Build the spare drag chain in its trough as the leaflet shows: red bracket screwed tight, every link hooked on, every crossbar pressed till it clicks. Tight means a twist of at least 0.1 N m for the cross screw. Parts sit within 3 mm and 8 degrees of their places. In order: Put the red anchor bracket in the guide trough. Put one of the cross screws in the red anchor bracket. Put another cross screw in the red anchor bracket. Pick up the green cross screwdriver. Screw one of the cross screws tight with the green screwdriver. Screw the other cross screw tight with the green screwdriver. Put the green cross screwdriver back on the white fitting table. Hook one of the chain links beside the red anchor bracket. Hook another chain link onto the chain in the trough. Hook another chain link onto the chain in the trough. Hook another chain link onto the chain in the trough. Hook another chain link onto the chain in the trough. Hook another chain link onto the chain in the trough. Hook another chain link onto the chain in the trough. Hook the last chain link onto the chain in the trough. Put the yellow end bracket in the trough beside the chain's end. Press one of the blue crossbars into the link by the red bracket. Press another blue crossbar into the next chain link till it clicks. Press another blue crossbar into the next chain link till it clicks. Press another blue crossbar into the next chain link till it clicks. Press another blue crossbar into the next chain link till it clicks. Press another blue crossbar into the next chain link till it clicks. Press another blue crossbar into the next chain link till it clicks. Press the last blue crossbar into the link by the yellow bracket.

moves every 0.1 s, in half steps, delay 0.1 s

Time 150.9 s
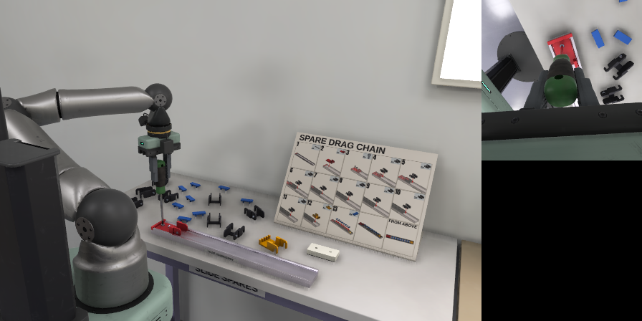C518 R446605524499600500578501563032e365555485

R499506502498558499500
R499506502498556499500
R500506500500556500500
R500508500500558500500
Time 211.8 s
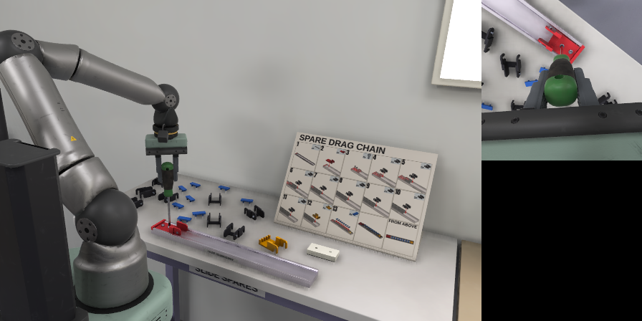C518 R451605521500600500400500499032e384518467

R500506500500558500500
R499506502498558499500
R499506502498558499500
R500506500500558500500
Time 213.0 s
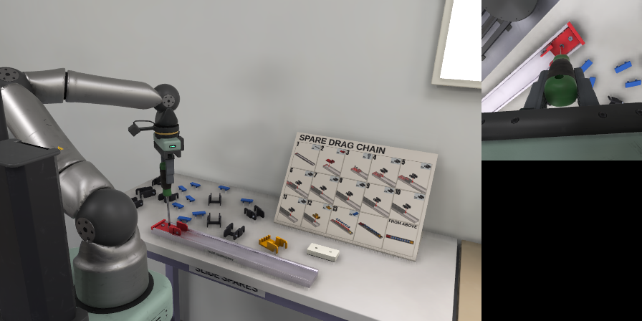C518 R452605521500600499472501596032e372538479

R500506500500558500500
R499506497500558500500
R499506502498558499500
R499506502498558499500
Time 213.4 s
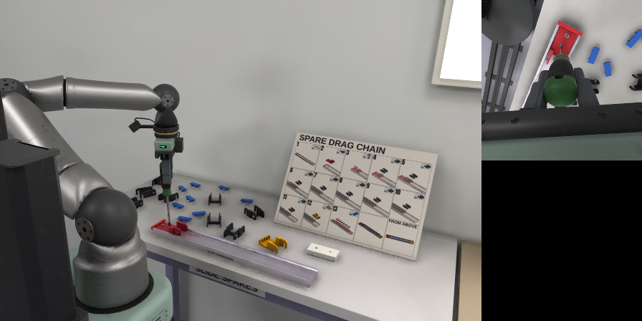C518 R452605521499600500510500599032e370544482

R499508502498556499500
R501506498500556500500
R500506500500558500500
R499506497500558500500
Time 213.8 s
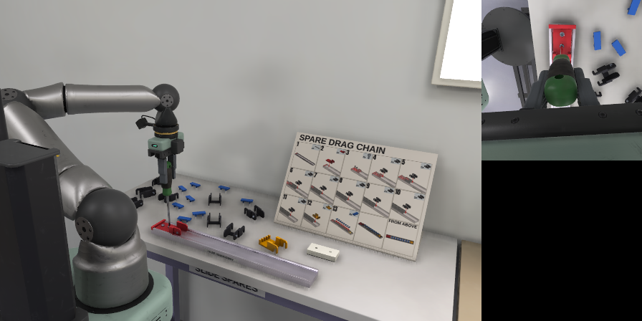C518 R452605521499600500556501583032e369550485

R499508497500558500500
R499506497500558500500
R501506503497556501500
R501506503497556501500
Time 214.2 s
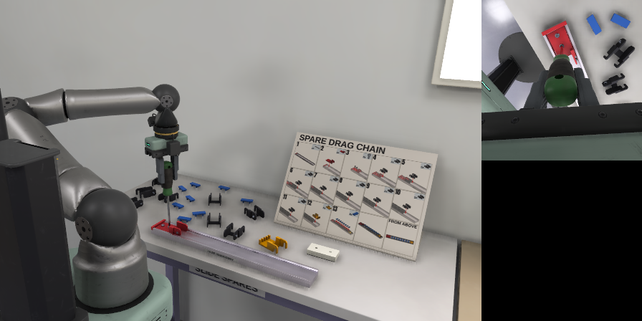C518 R452605520499600501585501552032e368556488

R497508501498558499500
R499506497500558500500
R499506497500558500500
R499506497500558500500
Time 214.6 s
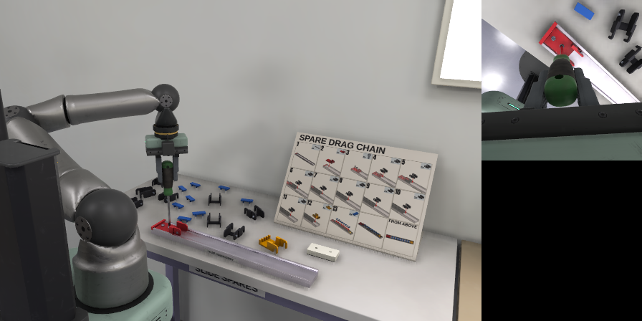C518 R452605520499600501599501517032e368561491

R497508501498558499500
R501506503497558501500
R502506501499556502500
R498506499500556500500
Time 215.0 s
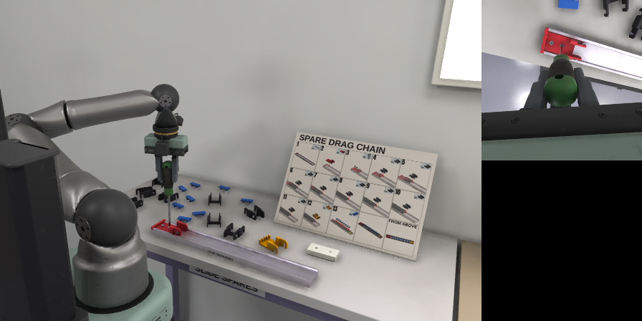C518 R451605520499600501596501473032e368566493

R499508497500558500500
R503502499499544502500
R501498503497516501500
R499496502498496499500
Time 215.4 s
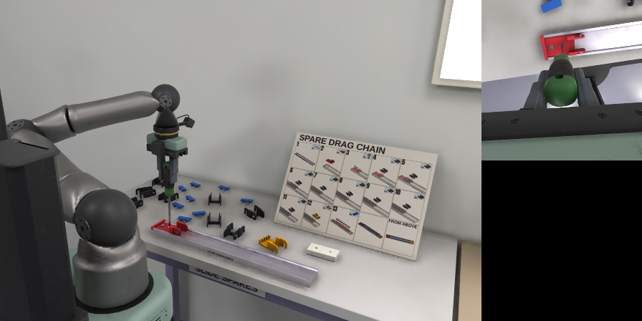C518 R451605520499600501582501443032e368569495

R497496498501492498500
R500498500500494500500
R502498501
R502496501
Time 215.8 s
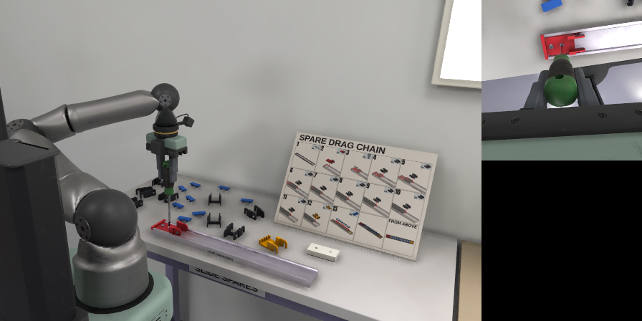C518 R451604520499600500584501446032e368568494

R498494499
hold
R500498500
hold
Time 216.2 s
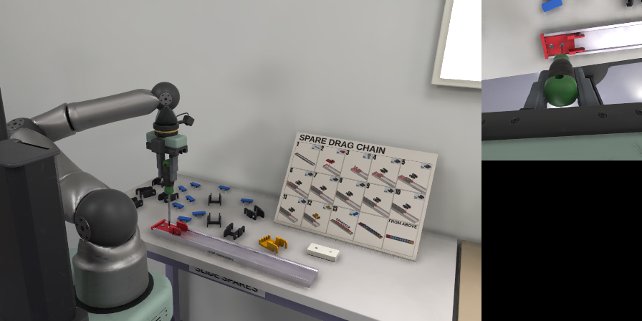C518 R451603520499600501584501446032e368568494

hold
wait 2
Re497492496
hold
Re498488492
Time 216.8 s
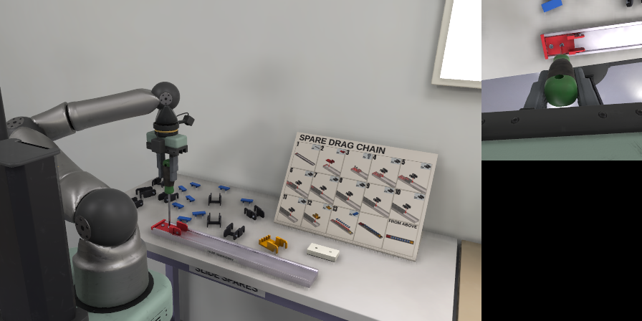C518 R451603520499600501584501446032e368567494

R500500500500480500500e496464479
R498498499501444498500
R497498498501418498500
R500500500500412500500
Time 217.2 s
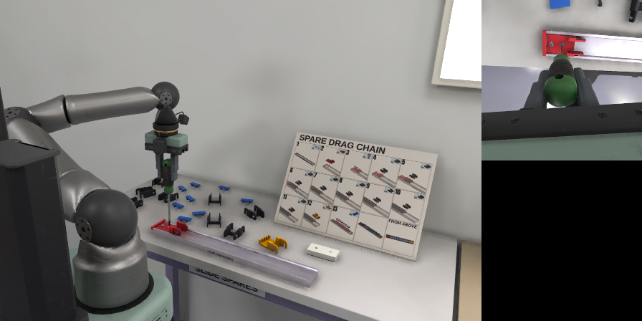C518 R451603520500600501598501481032e367558488

R503500499500412500500
R502498501500412500500
R500498500500412500500e507456476
R500498500501412498500
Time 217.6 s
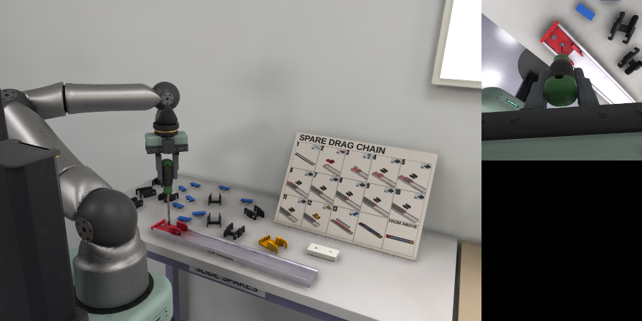C518 R452603520499600500588501547032e369546483

R498500499501412498500
R501500498500410500500
R502500501500412500500
R502498501500412500500e520452472
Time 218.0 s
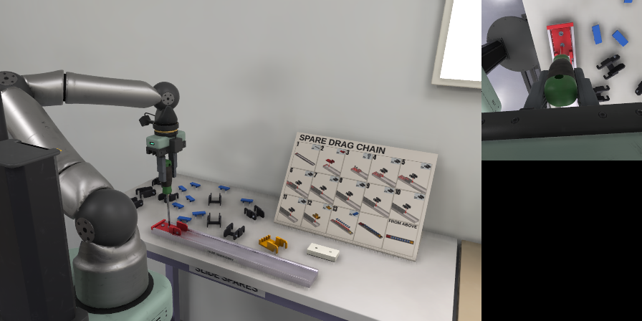C518 R452603521499600500539501592032e373535477

R500498500500412500500
R502500501500412500500e520462477
R498500499501412498500e520466477
R496500500501412498500
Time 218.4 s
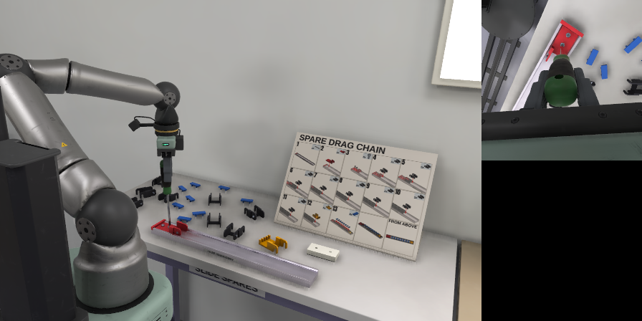C518 R452603521500600499473501596032e378526471

R501498498502410501500
R500498500500410500500
R500498500500412500500
R499500502500412500500
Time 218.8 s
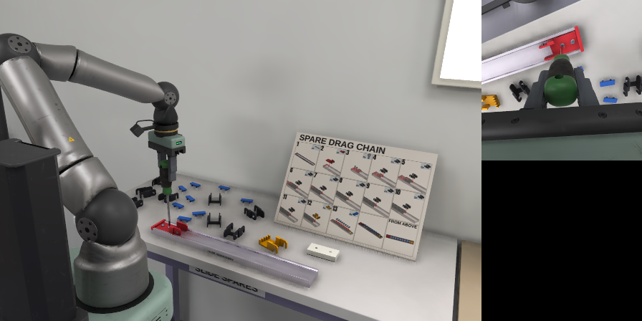C518 R451603521500600499418501557032e387515464

R499500502500412500500
R500500500500412500500
R502500497502412501500e551468474
R501500498502412501500e532480484
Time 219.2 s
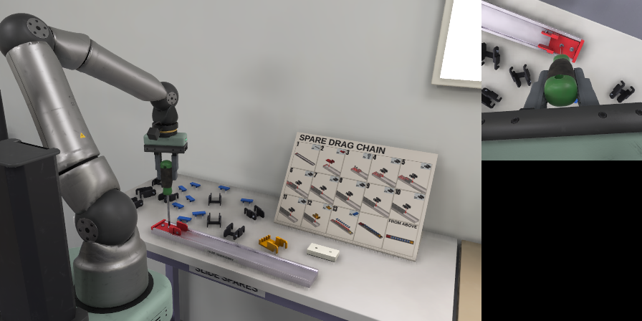C518 R451603521500600500400500492032e399506458

R499498502500412500500e505496498
R498498503498412499500e496502503
R500500500500412500500e501500498
R501500498500412500500e506496497
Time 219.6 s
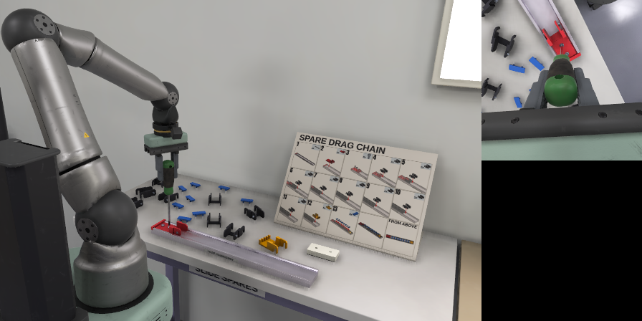C518 R451603521500600500428501431032e400506457

R501500498500432500500e504496497
R500500500500468500500
hold
hold
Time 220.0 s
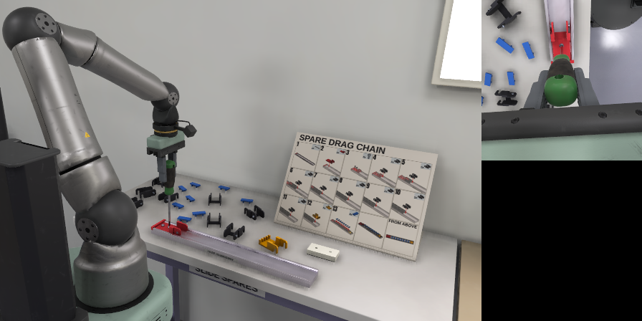C518 R451603520501600500452501412032e401505457

hold
hold
hold
hold
R499498502
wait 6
R500500500
hold
hold
R500500500
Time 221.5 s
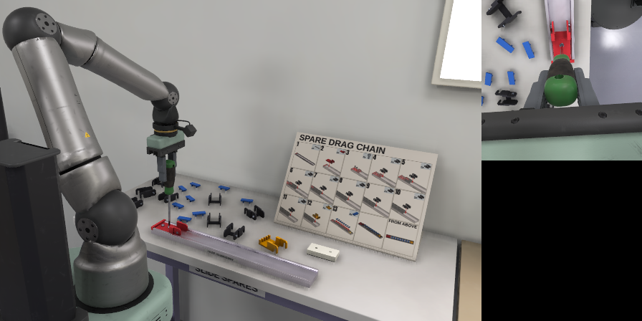C518 R451603521501600500452501412032e401505457

R500502500
R500504500
R500504500
R500504500
R502504501
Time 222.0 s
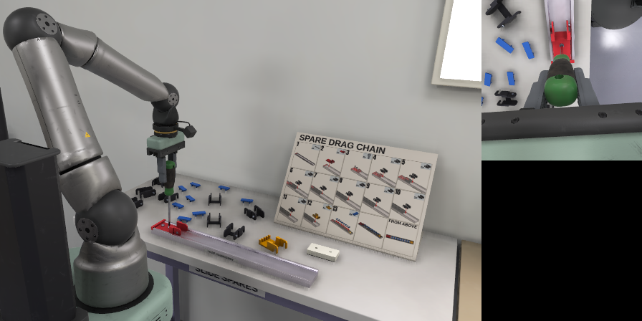C518 R451604521500600500452501412032e401505457

R502504501
R500504500
R500504500
hold
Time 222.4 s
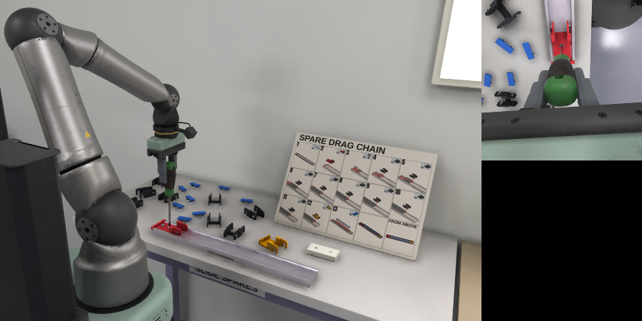C518 R451605521500600500452501412032e401505458

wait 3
R500504500
R500506500
hold
R500506500500512500500
R500506500500534500500
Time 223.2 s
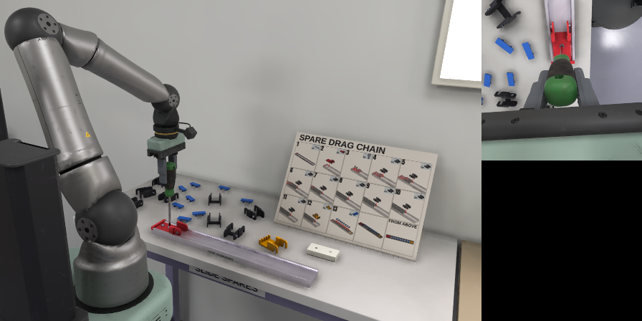C518 R451605521500600500446500416032e400506458

R500506500500552500500
R500506500500558500500
R500506500500558500500
R500506500500558500500
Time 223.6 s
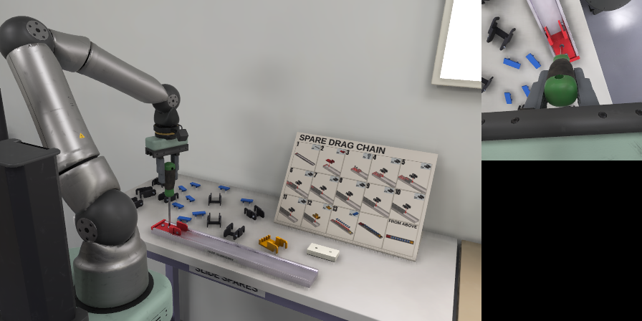C518 R451605521500600500419500442032e393510462

R497506501499556497500
R497506501499556497500
R500506500500558500500
R500506500500558500500
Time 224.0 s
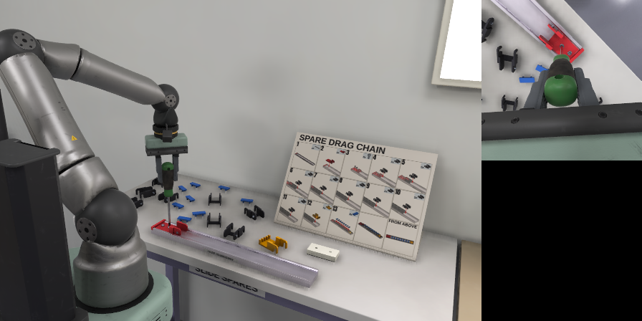C518 R451605521500600500402500481032e386517466

R500506500500558500500
R500506500500558500500
R500506500500558500500
R500506500500558500500
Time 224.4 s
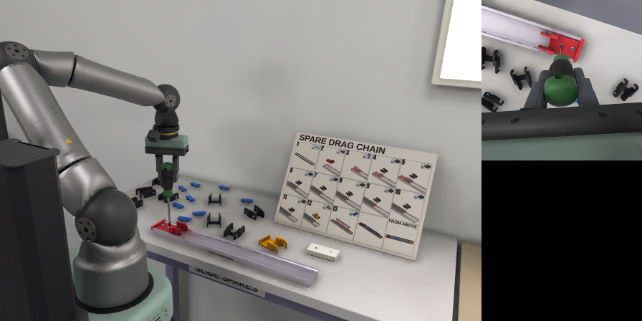C518 R451605521500600500405500530032e380523470

R499506502498556499500
R499506502498556499500
R497506498501558498500
R497506498501558498500
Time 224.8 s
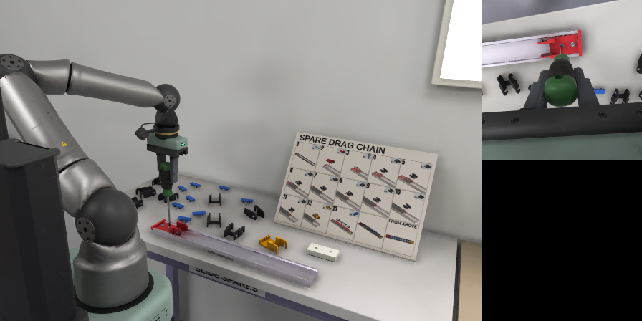C518 R451605521500600500422500563032e376530474

R500506500500558500500
R502506501499558502500
R500506500500558500500
R499506502498558499500
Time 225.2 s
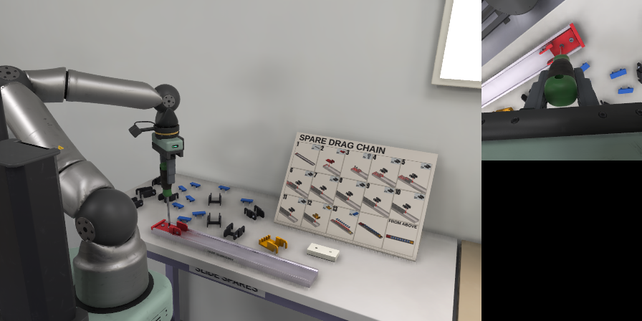C518 R452605521499600500456500590032e372536478

R499506502498556499500
R500506500500556500500
R500506500500558500500
R500506500500558500500
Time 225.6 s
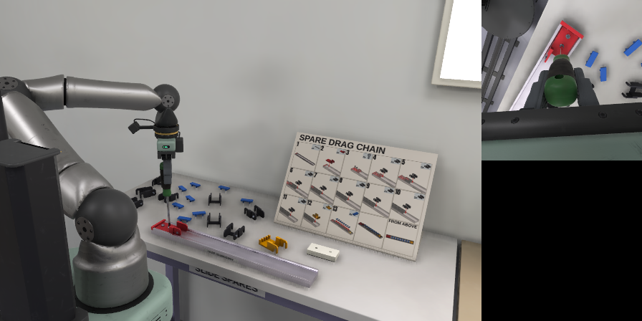C518 R452605521499600500498500600032e370543482

R500506500500558500500
R497506498501558498500
R499506502498558499500
R498506503498558499500
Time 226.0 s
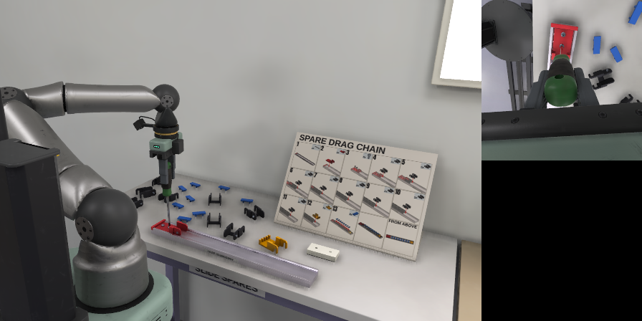C518 R452605521499600500545501589032e368549484

R500506500500556500500
R500506500500556500500
R500506500500558500500
R500506500500558500500
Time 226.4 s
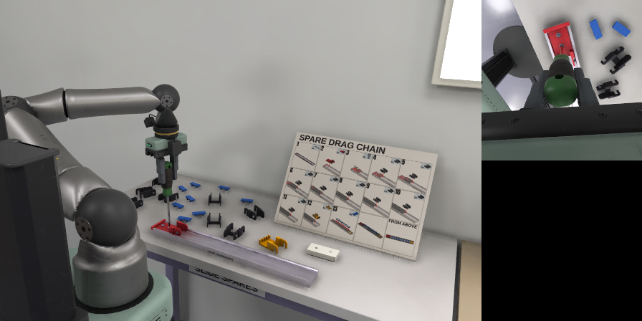C518 R452605521499600500578501562032e368555487

R500506500500558500500
R498506499500558500500
R498506499500558500500
R498506499500558500500
